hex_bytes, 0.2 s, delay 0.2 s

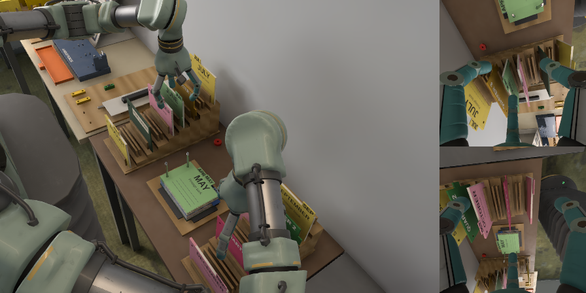R 76 615 374, 0 100 0, -100 0 1, 137, tips 0 -77 146, 66 38 147, -66 38 147. L -85 626 778, 4 100 4, -66 6 -75, 79, tips 0 54 147, 39 -22 147, -38 -22 147. Base. Camera 870, 4 73 68, 100 -5 0

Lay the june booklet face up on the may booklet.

80080080080080080008780080080080080080080080080065774F88081D8108D2B0880078F8007B082C80185282D801800800800
